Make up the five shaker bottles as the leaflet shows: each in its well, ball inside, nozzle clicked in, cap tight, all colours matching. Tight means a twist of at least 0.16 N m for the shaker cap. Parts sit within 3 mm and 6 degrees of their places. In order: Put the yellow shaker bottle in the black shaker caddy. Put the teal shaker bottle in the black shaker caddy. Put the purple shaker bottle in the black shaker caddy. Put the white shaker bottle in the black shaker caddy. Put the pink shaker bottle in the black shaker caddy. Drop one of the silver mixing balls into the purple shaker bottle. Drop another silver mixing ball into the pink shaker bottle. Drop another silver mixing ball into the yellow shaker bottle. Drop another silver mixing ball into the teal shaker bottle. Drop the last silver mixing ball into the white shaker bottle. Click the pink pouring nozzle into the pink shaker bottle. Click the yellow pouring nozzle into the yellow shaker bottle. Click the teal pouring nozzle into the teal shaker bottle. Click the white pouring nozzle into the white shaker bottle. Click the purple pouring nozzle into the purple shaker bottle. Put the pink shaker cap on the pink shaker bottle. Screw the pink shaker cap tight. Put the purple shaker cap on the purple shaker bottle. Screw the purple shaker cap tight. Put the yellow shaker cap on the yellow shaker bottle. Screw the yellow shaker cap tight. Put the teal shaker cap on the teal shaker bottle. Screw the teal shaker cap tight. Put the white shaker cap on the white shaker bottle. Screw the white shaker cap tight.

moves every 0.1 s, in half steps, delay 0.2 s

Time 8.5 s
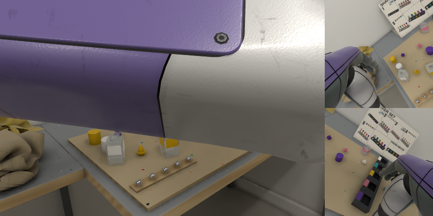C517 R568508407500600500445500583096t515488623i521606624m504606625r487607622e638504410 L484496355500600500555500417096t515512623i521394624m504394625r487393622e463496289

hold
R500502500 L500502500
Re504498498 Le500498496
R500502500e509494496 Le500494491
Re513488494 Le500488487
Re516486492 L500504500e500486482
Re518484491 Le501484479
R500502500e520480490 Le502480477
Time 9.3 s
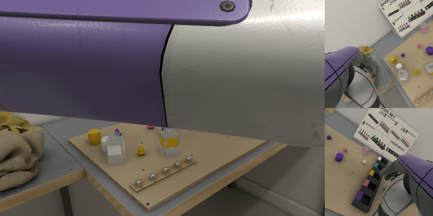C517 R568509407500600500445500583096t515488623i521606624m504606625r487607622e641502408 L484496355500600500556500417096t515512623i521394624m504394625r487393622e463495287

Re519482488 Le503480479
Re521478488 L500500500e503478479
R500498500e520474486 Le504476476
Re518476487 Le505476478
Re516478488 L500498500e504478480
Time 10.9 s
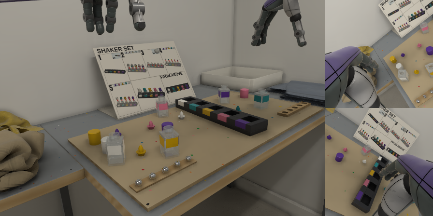C517 R568509407500600500445500583096t515488623i522605624m504606625r487584622e648493404 L484496355500600500555500417096t515512623i521394624m504394625r487393622e464485278

Rr501493473
hold
Rr500500495
B500499502
B502495510
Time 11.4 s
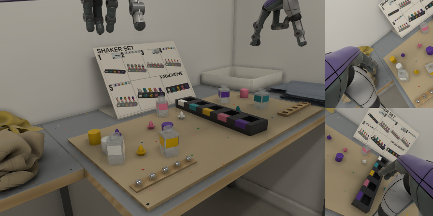C517 R568508407500600500445500583096t515488623i524605624m506606625r490539570e648493404 L484496355500600500555500417096t515512623i521394624m504394625r487393622e464485278

B505489521
B508482534
B510476544
B513471554
B515468560
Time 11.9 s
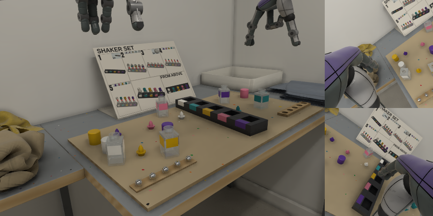C517 R563508410500600500439500579096t515488623i524605624m506606625r490540566e642493414 L483496351500600500561500421096t515512623i521394624m504394625r487393622e470485273

B516465566
B516464568
B516464568
B516465567
B515468561
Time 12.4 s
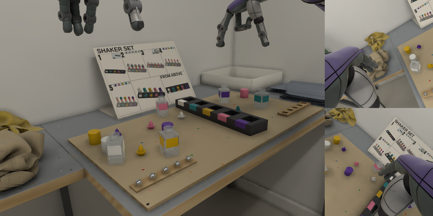C517 R546508417500600500423500563096t515488623i524605624m506606625r490540566e621493440 L481496342500600500577500437096t515512623i521394624m504394625r487393622e486485262

B513472554
B511476546
B508482535
B505488524
B502494511
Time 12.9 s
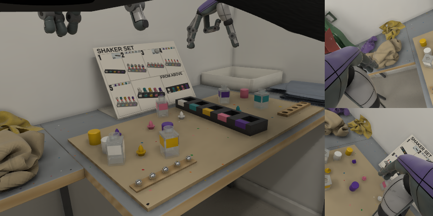C517 R530509421500600500412500547096t515488623i524605624m506606625r490540566e600493456 L481496334500600500588500453096t515512623i521394624m504394625r487393622e501485257

hold
hold
hold
hold
R484518490500516500500t500502500i500496501m500498500e476494496 L494500479500492500500
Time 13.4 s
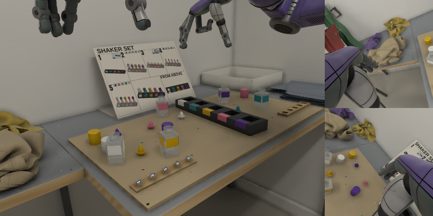C517 R527508420500600500410500544096t515488623i524605624m506606625r490540566e598493457 L481496332500600500590500456096t515512623i521394624m504394625r487393622e502485256

R467536478500532500500t500507501i500490501m500493500e451488491 L488500453500484500500
R452558461500538500500t500512501i500486501m500488500e428486480 L479502426500476500500
R444570454500538500500t500515501i500488500m500488500e417484472 L473500411500470500500
R442580451500540500500t500513500i500489500m500488500e408484463 L472498407500468500500
R441580449500540500500t500512500i500490500m500488500e403482454 L474496412500468500500
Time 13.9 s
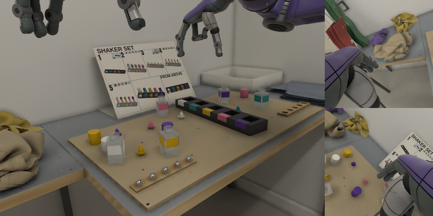C517 R521515416500600500419500559087t515495624i524595626m506599625r490540566e590491455 L479496324500600500594500465096t515512623i521394624m504394625r487393622e506485250

R443578452501538502500t500507500i500496500m500490500e411484451 L483500435500476500500
R446582455501538502500t500505500i500497500m501495500e413484443 L490502458498484501500
R456584461500540500500t500503500m500499500e421486439 L496500479
R467580470500538500500t501511499i499494499m500497499r500500498e433488442
R480568483501530502500t500502500i500499500m500498500r500500501e454494456 L500500500
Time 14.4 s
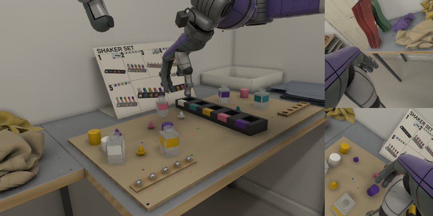C517 R505538403500600500448500585056t515511624i524583626m506583625r490540566e562486440 L473496305500600500599500489096t515512623i521394624m504394625r487393622e517483238

R491546496501520502500t500498500m500499500r500500501e477504476
R498526501498512501500
R501510502
R500502500500500500500
R502500499
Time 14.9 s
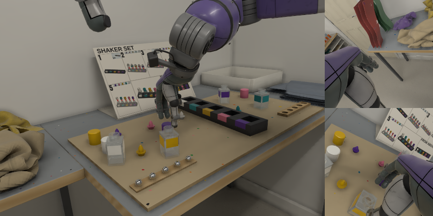C517 R502551400500600500466500594053t515514624i524581626m506581625r490540566e555486434 L473496304500600500599500489096t515512623i521394624m504394625r487393622e517483238

R501502497
R498520496
R496540493500498500500
R496548493
R498546496t500503500i500497500m500497500
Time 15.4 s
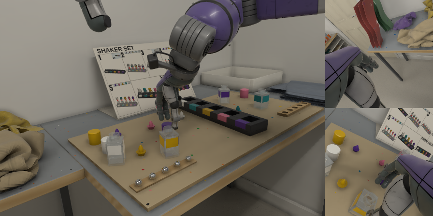C517 R502554399500600500466500594054t515513624i524581626m506581625r490540566e555489433 L473496304500600500599500489096t515512623i521394624m504394625r487393622e517483238

R499532498t500509500i500492500m500492500
R500518500t500512500i500488500m500488500
Rt500507500i500492500m500492500
Rt500504499i500498499m500499499r500500499
Rt501510498i499496499m500497499r500500497
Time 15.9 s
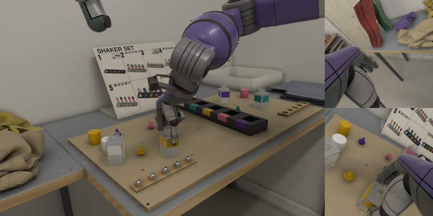C517 R501563399500600500466500594037t515521624i524573626m506573625r490540566e554493432 L473496304500600500599500489096t515512623i521394624m504394625r487393622e517483238

Rt501517496i499493498m500494498
R501498502t501515497m500493498r500500497
R506480508t501516497i499490498m500491498r500500497
R514460520
R529456546500496500500r500500497
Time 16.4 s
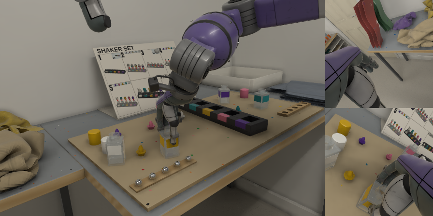C517 R501562399500600500466500594036t515522624i524573625m506573625r490540563e555492432 L473496304500600500599500489096t515512623i521394624m504394625r487393622e517483238

R546464571499494498500
R555476584497492499500r500501497
R555484589497492499500
R557486592499492498500
R558488590499492498500r500501498
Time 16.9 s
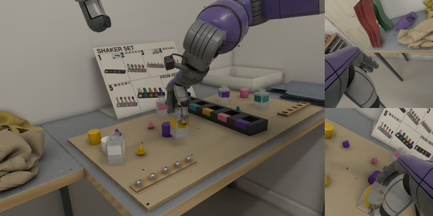C517 R511553414500600499461501592035t515522624i524572625m506572625r490541558e572485448 L473496304500600500599500488096t515512623i521394624m504394625r487393622e517483238

R559488591499492498500
R560492593499494498500
R556496590499494498500
R555498593499492498500e614496517
R554498591500492500500e609498508
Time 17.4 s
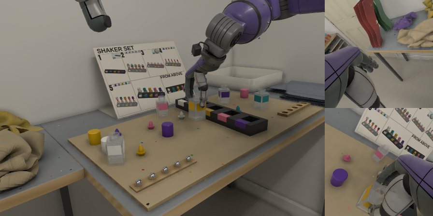C517 R526551438502600498455502589035t515522624i524572625m506572625r490542556e601483458 L473496304500600500599500488096t515512623i521394624m504394625r487393622e517483238

R556498590498492501500e607502500
R557502588497492499500e600504495
R551502580500494500500
R537512557500496500500
R521518534
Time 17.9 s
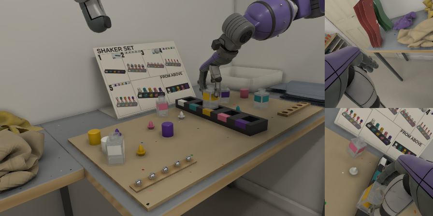C517 R541551461502600497449504586035t515522624i524572625m506572625r490542556e626483458 L473496304500600500599500489096t515512623i521394624m504394625r487393622e517483238

R508514516
hold
hold
hold
hold
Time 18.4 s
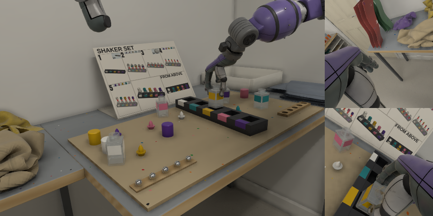C517 R545553468502600497448504585035t515522624i524572625m506572625r490542556e630484457 L473496304500600500599500489096t515512623i521394624m504394625r487393622e517483238

hold
R498502496502500499500
R496504496
R496506497501500497500
R497508499
R500512500
R500512500
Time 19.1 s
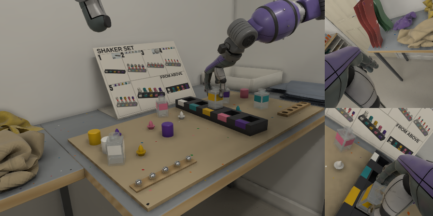C517 R544555467504600498448504585035t515522624i524572625m506572625r490542556e628484458 L473496304500600500599500489096t515512623i521394624m504394625r487393622e517483238

R500512500
R499510498
R499512498
R499512498
R499512498i499493499r500501500
